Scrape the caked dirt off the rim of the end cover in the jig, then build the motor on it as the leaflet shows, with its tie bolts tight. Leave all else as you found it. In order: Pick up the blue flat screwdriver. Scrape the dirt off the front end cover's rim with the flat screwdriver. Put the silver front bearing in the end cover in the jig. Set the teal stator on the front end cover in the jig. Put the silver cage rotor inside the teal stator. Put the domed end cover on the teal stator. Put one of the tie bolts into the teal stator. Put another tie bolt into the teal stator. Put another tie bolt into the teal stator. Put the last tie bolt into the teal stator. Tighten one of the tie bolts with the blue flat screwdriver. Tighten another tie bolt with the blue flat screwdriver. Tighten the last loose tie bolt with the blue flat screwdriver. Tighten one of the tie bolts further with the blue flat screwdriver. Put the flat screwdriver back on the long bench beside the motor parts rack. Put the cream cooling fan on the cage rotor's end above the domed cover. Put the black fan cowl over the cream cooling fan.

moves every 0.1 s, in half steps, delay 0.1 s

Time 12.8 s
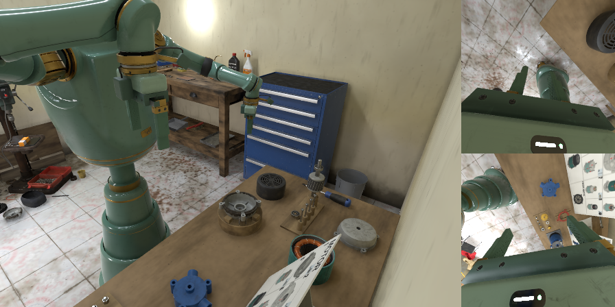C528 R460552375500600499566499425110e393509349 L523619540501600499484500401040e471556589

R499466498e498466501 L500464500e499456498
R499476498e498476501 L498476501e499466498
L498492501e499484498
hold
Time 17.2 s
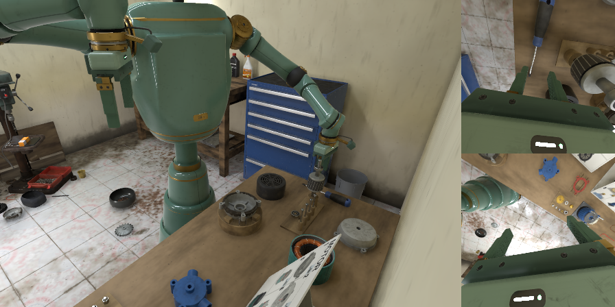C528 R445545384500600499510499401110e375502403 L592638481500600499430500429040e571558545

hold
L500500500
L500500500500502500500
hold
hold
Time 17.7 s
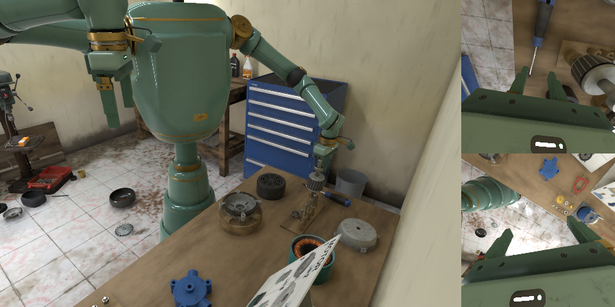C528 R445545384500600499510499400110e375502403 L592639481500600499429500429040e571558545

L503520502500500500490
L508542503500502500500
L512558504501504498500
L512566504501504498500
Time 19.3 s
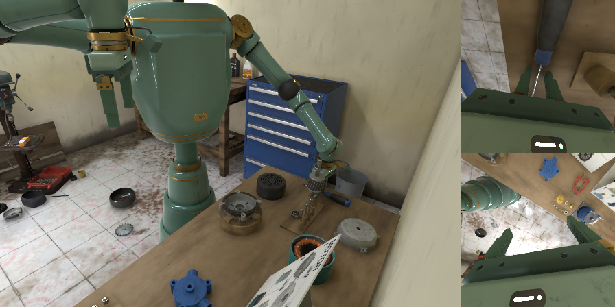C528 R445545384500600499510499401110e375502403 L596664482500600499427500431006e562569531

hold
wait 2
R511498508503506500460 L500470500
R527496517507512497460 L501440498
R548492530511518495460 L501416498
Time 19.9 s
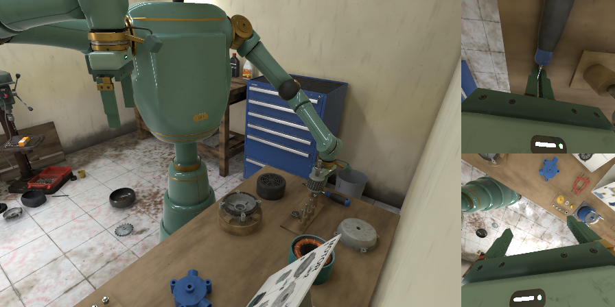C528 R446545385500600500508500400108e376501402 L595662482501600500427500431005e563568534

R563490539512526494479 L497400498
R572490544515530493500 L495394496
R575490547516532492500 L490390493
R575490547517532490500 L484394488
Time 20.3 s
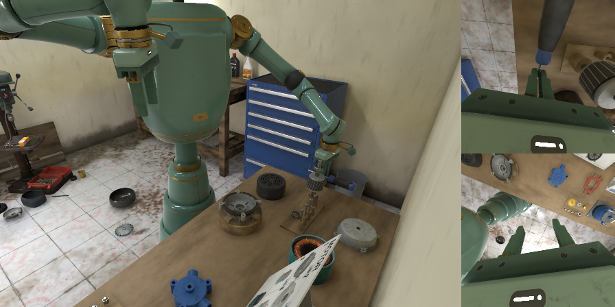C528 R461543394506599510487511401056e388497399 L595638481501600499427500431005e572558546

R576488545517532490500 L479402485499502502500
R577488544519532491500 L478426482492512501500
R579488545519532491500 L481452482483524503500
R580488546517532490500 L480466480480530503500
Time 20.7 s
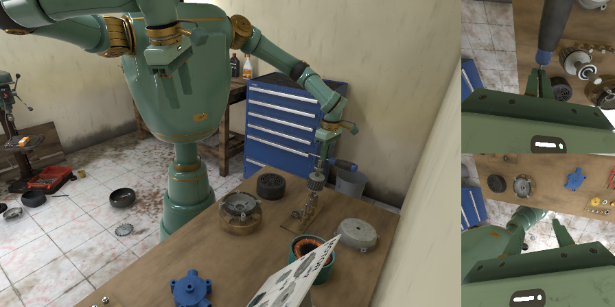C528 R478541403515597521465525410056e399495397 L590620478500600495423497437005e575552550

R579486545516532492500 L474468478480530503500
R576486545516532492500 L467466474479528502500
R576488545517532490500 L460464471479530502500
R579488545517532490500 L456464468479530502500
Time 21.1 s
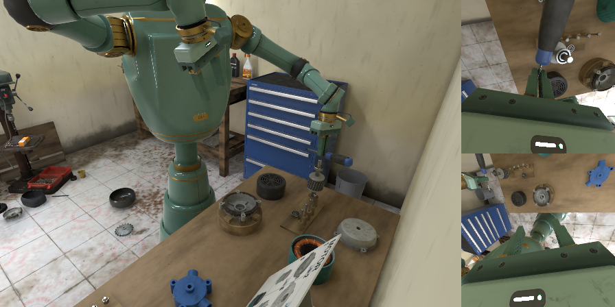C528 R496538413526593527446537425056e409494397 L584613473496598480411487457005e575550554

R578488542517532490500 L457466467479530502500
R572488537514530491500 L459466468479530502500
R563490533511526491500 L456464468480528503500
R541492522509518494500e523490506 L456464468480528503500
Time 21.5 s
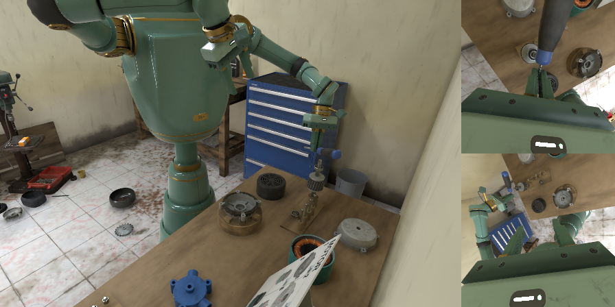C528 R512536421538587530433549444056e419493398 L575606465488593467404481481005e575550555

R521496512505510496500 L457464467479530502500
R508496506 L456464468479530502500
R502498501 L456464468479528502500
L456464468479528502500
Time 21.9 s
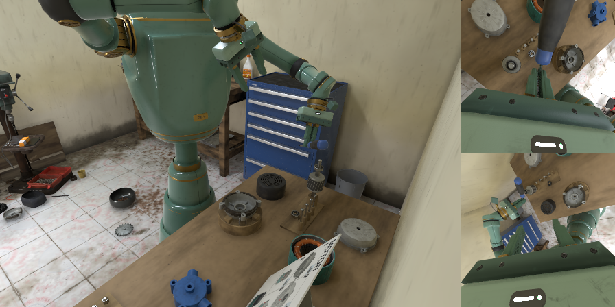C528 R517535424542586531430552450056e421492399 L566598458478587456403478507005e575551553

L457464471479530502500
L455462470480530503500
L457464471480528503500
L457464471479530502500
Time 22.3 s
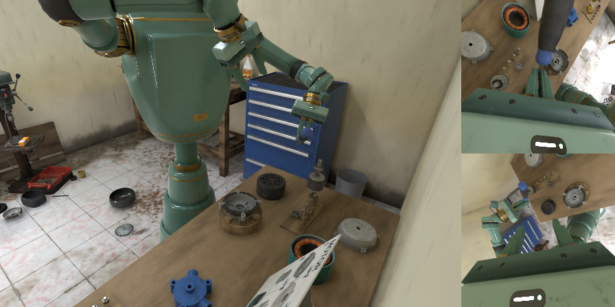C528 R517535424542585531431552450056e421492399 L556590451466580450407480531005e574553550

L457464471479530502500
L457464471479528502500
L457464471479528502500
L456464473480530503500
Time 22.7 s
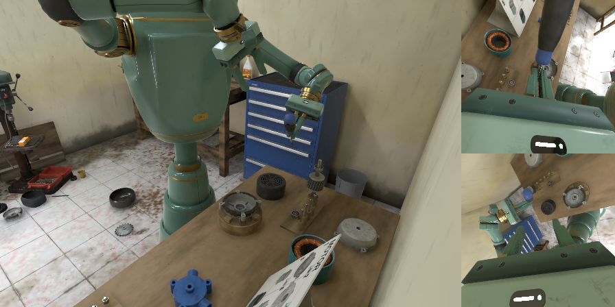C528 R517535424542585531431552450056e421492399 L547583445453571447417485554005e573556544

L456462473480530503500
L457462471479528502500
L457466474480528503500
L465472480483522503500
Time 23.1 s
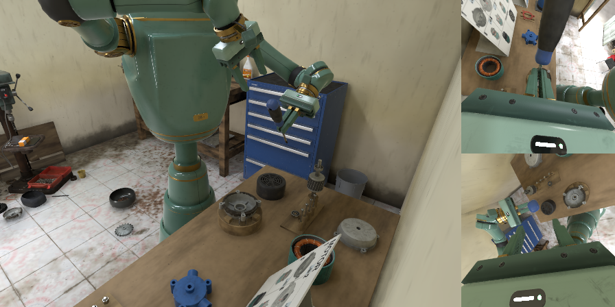C528 R517535424542586530431552450056e421492399 L537575438440562449432494573005e571558535

L475478487487516501500
L484486491492510501500
L489490495494508501500
hold
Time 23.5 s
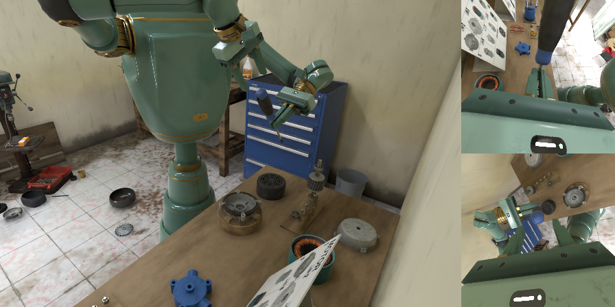C528 R517535424542585530431552450056e421492399 L532571435434557452441499581005e570559531

hold
hold
R509518509
R517540517
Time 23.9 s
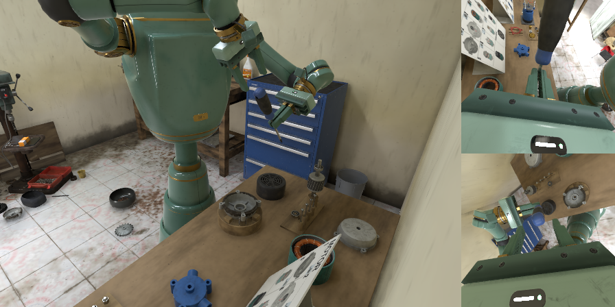C528 R517536424542585530431552450056e422492399 L532571435433557452442500581005e570559531

R525554523
R528556523
R528556523
R527556524501502498500
